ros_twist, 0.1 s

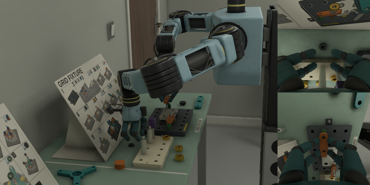R 318 -75 83, 0 0 -100, -100 1 0, 16, tips 19 -16 130, 19 16 130, -19 17 130, -19 -16 130. L 375 218 21, -5 0 -100, 0 -100 0, 31, tips 19 23 109, 19 -24 109, -19 -24 109, -19 24 109. Base. Camera 17 1439 596, 25 -92 -30, -97 -25 -5

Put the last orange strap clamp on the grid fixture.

right_twist: {linear: {x: 0.000, y: 0.000, z: -0.059}, angular: {x: 0.00, y: 0.00, z: 0.00}}
right_gripper: {position: 0.001}
right_thumb: {thumb_x: 0.000, thumb_y: 0.000, thumb_z: 0.000}
right_index: {index_x: 0.000, index_y: 0.000, index_z: 0.000}
right_middle: {middle_x: 0.000, middle_y: 0.000, middle_z: 0.000}
right_ring: {ring_x: 0.000, ring_y: 0.000, ring_z: 0.000}
left_twist: {linear: {x: 0.000, y: 0.000, z: 0.000}, angular: {x: 0.00, y: 0.00, z: 0.00}}
left_gripper: {position: 0.031}
left_thumb: {thumb_x: 0.000, thumb_y: 0.000, thumb_z: 0.000}
left_index: {index_x: 0.000, index_y: 0.000, index_z: 0.000}
left_middle: {middle_x: 0.000, middle_y: 0.000, middle_z: 0.000}
left_ring: {ring_x: 0.000, ring_y: 0.000, ring_z: 0.000}
cmd_vel: {linear: {x: 0.000, y: 0.000}, angular: {z: 0.00}}
